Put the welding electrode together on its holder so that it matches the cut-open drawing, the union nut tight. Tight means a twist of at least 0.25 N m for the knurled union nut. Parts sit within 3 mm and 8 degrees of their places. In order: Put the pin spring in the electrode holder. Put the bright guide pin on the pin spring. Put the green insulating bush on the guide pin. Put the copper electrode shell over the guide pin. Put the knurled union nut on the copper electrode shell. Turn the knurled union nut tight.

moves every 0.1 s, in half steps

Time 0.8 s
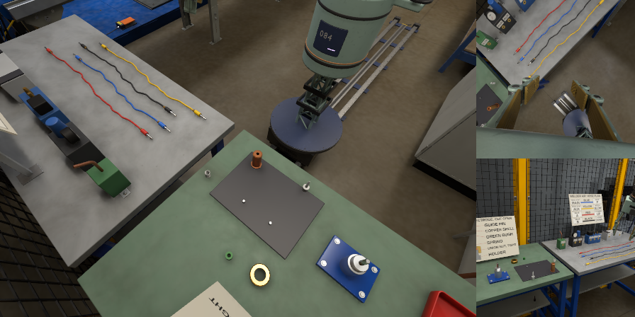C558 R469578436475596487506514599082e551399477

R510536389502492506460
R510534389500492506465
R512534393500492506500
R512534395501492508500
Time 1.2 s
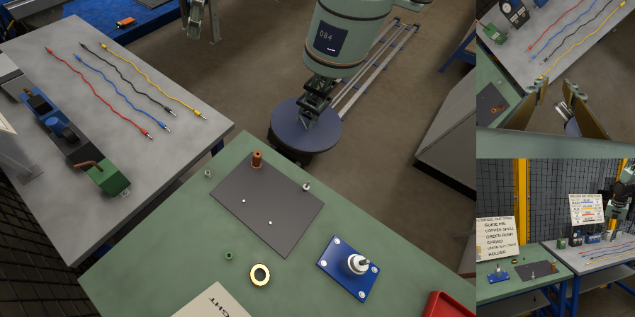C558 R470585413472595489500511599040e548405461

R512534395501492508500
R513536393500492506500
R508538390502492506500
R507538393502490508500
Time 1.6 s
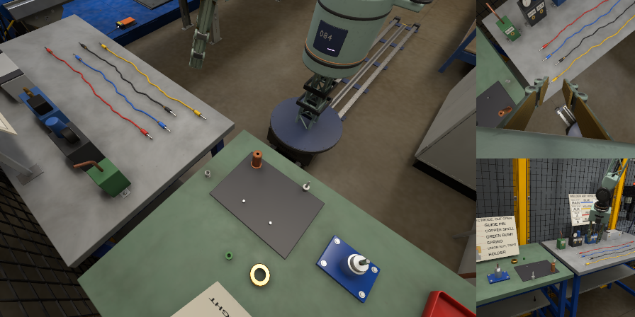C558 R473593391468594490494508599040e546412443

R509538392501490508500
R507536393501492508500
R505534393501492508500
R505536391501492508500
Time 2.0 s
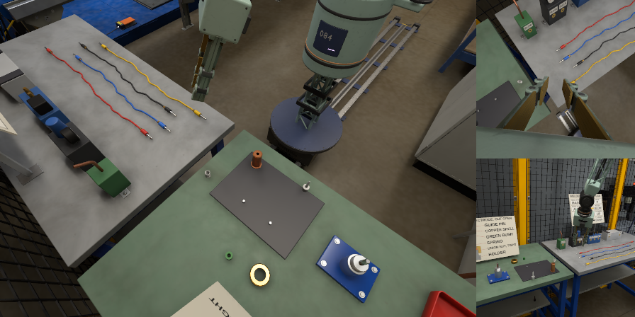C558 R475601368464593491488505599040e546422426

R505538391501492508500
R503538392501490508500
R502538396501490508500
R499536406501492508500
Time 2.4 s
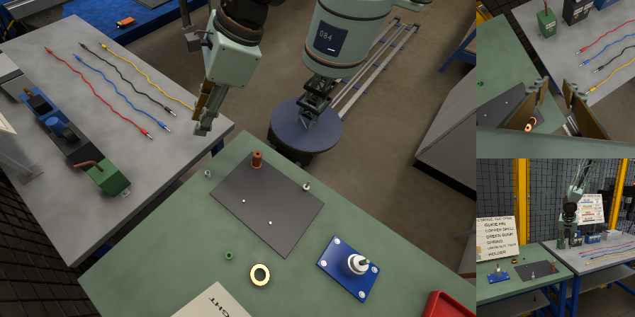C558 R476610346460591492482501598040e547433409

R497532419500494506500
R496528436500494506500
R495522458
R494514475497496505500
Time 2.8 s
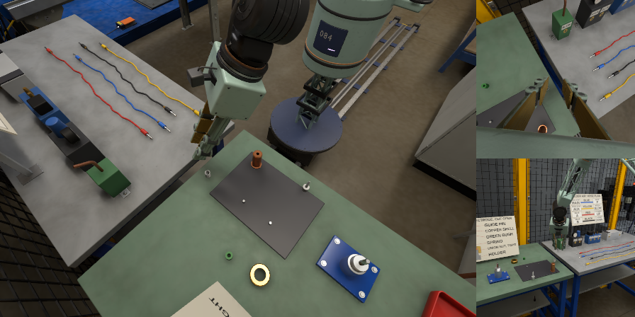C558 R476616334458590492479499598040e548442399

R494508489
R496502495
R497500499
hold
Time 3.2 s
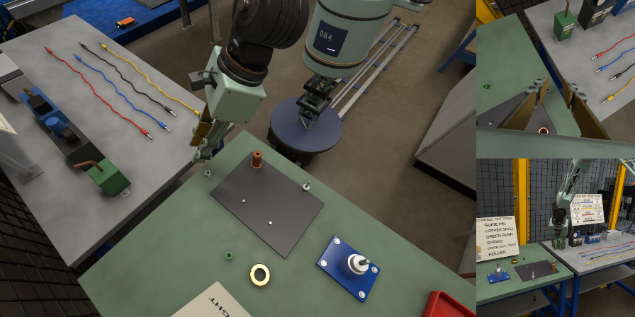C558 R476617333457590491478500598040e548444397

R500500500
hold
hold
R503508497
R507518496
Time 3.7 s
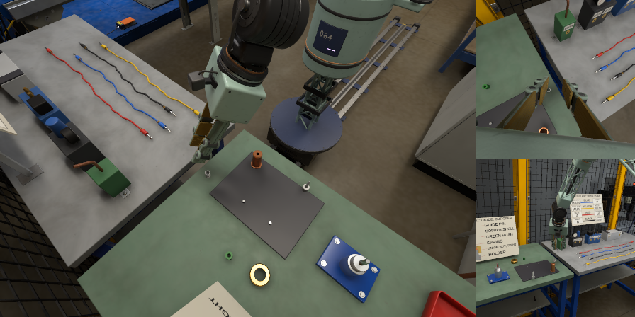C558 R476617333457590491478500598040e548444397

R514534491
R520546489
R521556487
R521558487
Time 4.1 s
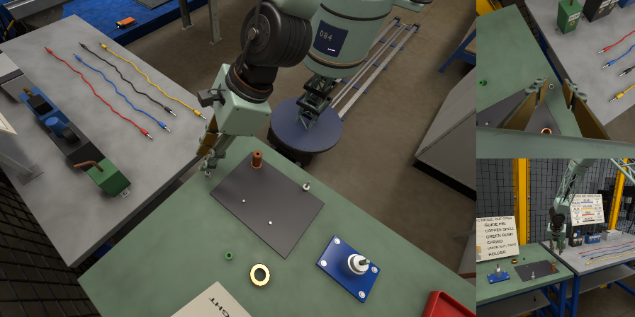C558 R479626331457590491478500598040e548450392

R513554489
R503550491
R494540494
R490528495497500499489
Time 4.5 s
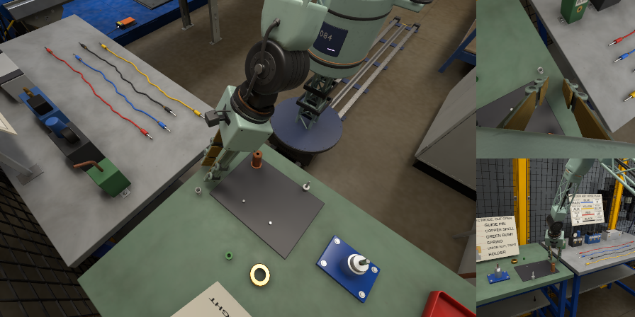C558 R481637329457590491478499598040e546458386

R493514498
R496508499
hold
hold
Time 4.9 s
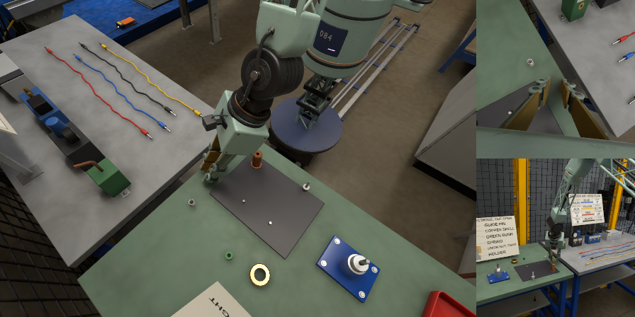C558 R480639328457590490479500598029e545460386

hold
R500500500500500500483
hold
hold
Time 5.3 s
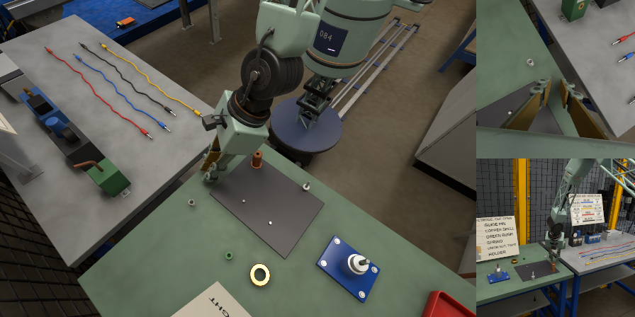C558 R480639328457590490479500598019e545460386

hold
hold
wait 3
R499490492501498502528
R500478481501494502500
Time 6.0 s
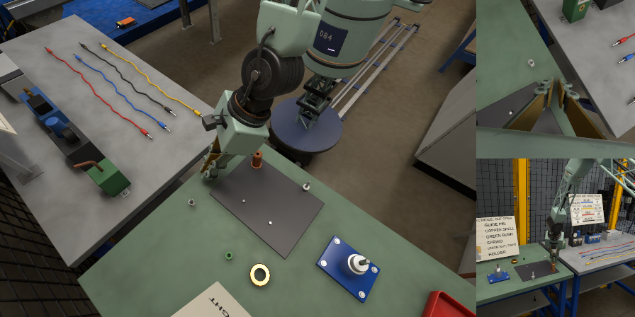C558 R480638327457590490477500597012e545459386

R500464462501488502500
R495456447499484503500
R492456435499482503500
R487464435499482503500
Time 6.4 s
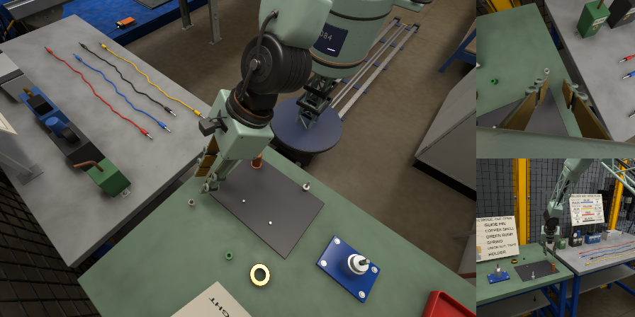C558 R479629316457589485466499594040e548456386

R484482444498486501500
R483498459498490501500
R487504479496492501500
R492506490
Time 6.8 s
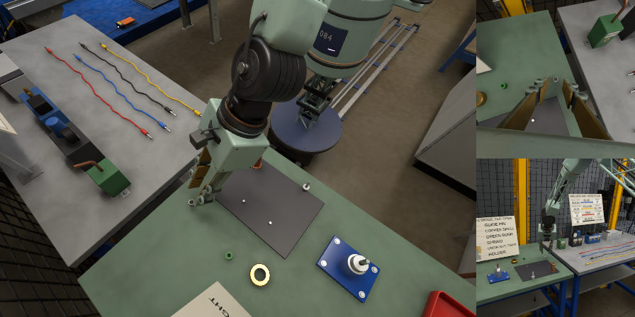C558 R476628309458589482460500592040e547459385

hold
hold
hold
hold
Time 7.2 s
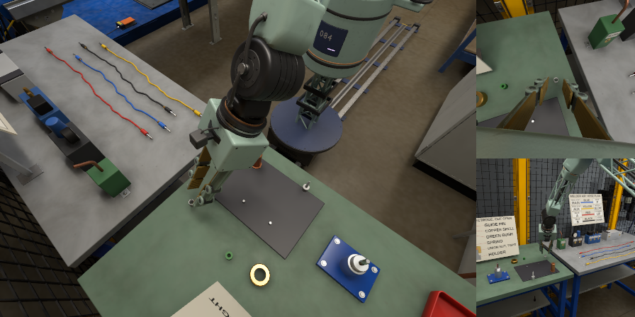C558 R476629308458589481460501592040e546459385

hold
R496508499
R491518497503500501500
R484532495
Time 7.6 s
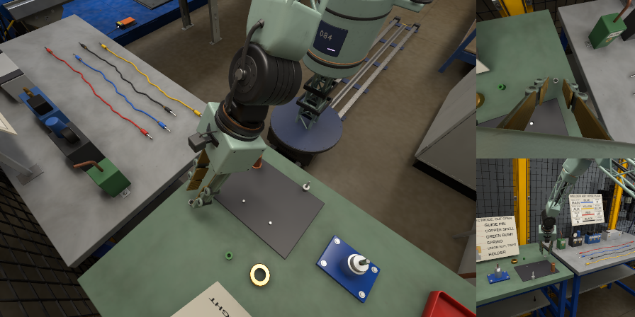C558 R475631308457589482460499591040e546460384

R479538492
R479534494
R485528494498500501489
R492514494
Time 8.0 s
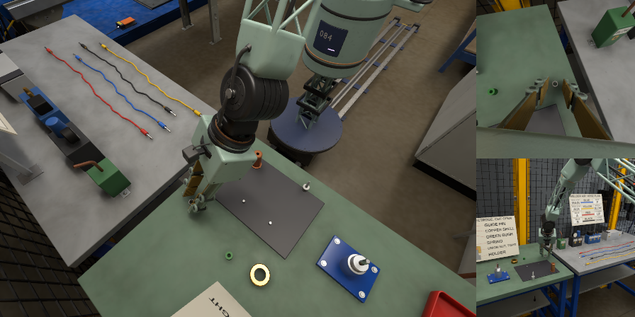C558 R471638307457589482460499592034e542467382

R497508497
hold
R500500500
hold
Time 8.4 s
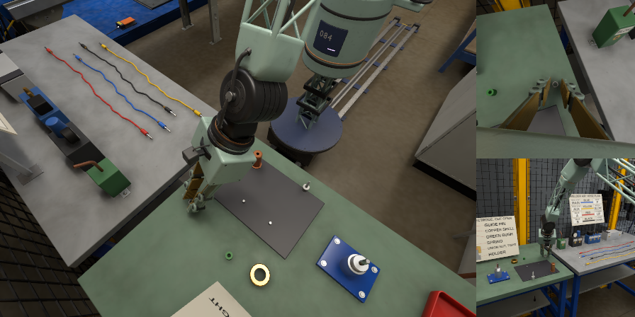C558 R471639307457588482460500592029e542468382

R500500500500500500483
hold
hold
hold
hold
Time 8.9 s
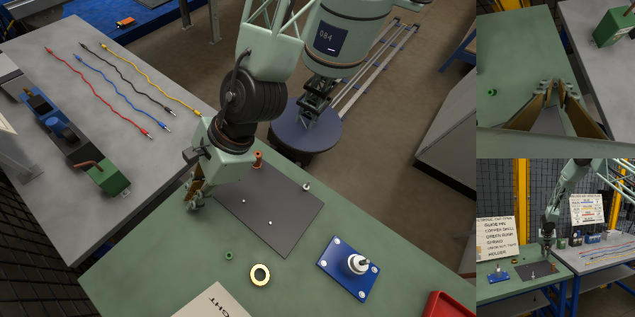C558 R471639307457588482460500592016e542468382

hold
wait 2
R500496500
R501488497
R511478494500498500500
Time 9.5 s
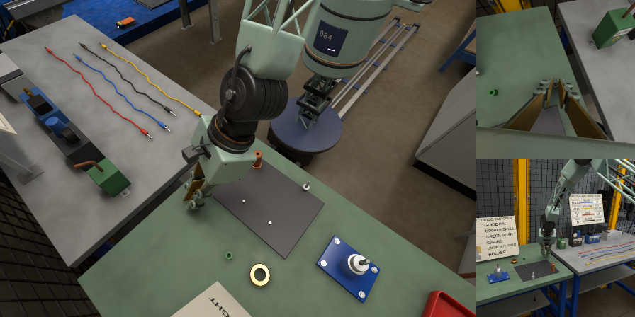C558 R471637306457588481460500592016e542467382

R524470490500496500500
R545462483500494500500
R563458475502492499500
R582460469502490499500
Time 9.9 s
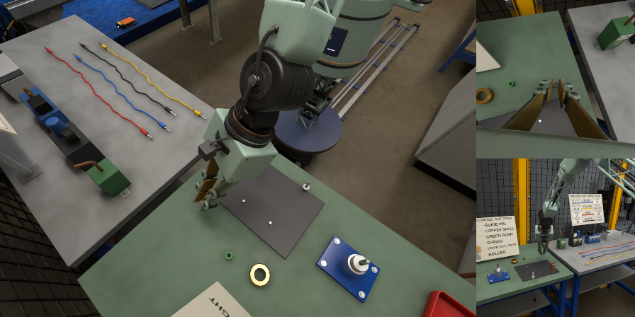C558 R482629302458588479455500589016e549461383

R593466462502488499500
R599468462502488499500
R601470461501488497500
R600470459501486497500
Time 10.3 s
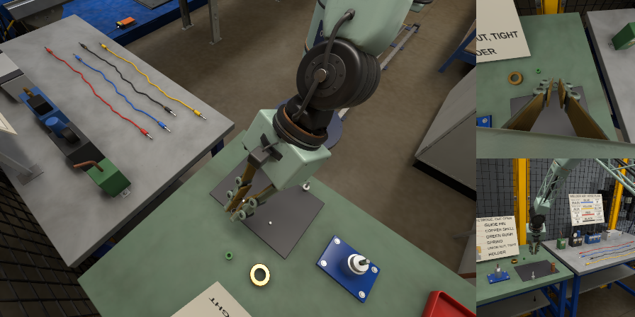C558 R502622294459588476447499585016e562454381

R600472459501486497500
R603476460499486498500
R601476461499486498500
R601476461499486498500
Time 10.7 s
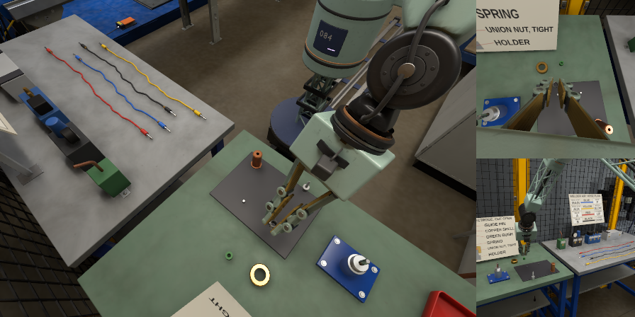C558 R524616285462588472439499579016e575450379

R602478458501488497500
R602478458501488497500
R602478458499486498500
R598482460499486498500
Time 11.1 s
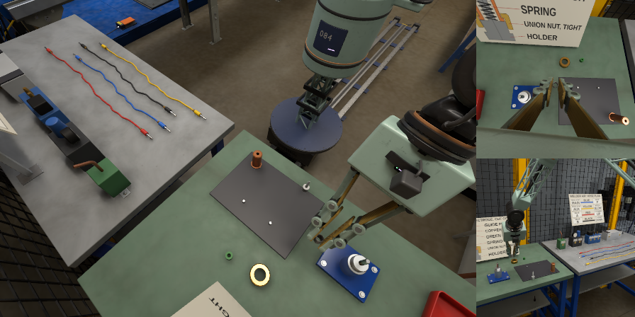C558 R543612278464588470433498574016e588447378

R595484461499488498500
R586490466499488498500
R572496470499490498500
R552502479499492498500
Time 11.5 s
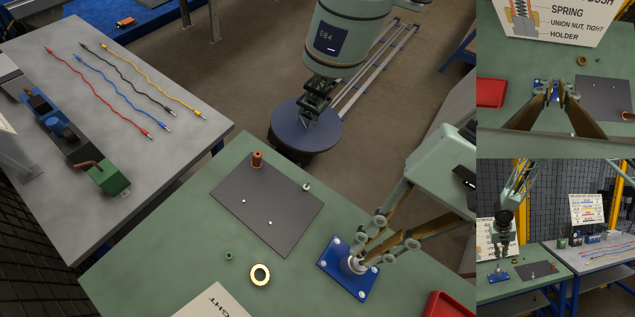C558 R563610270467588467427498568016e599447376

R536504486499494498500
R518504492
R508502498
R502504499
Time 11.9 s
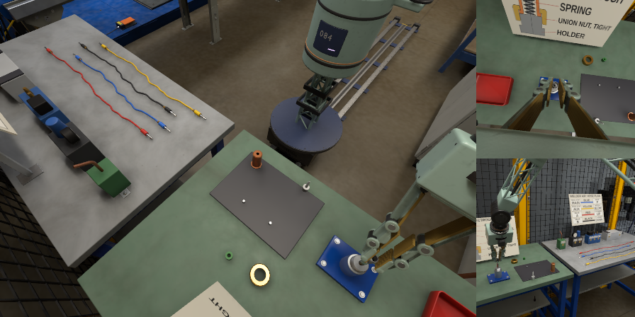C558 R566611268468589466426499567016e601448376

R500500500
hold
hold
hold
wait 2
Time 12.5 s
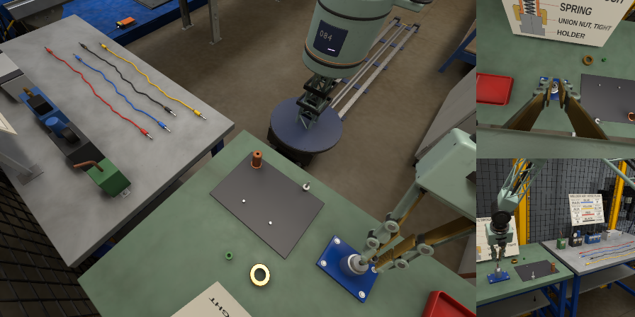C558 R566611268469589466425499567016e601448376

R502504499
R501510497497498499500
R501514497
R502516499
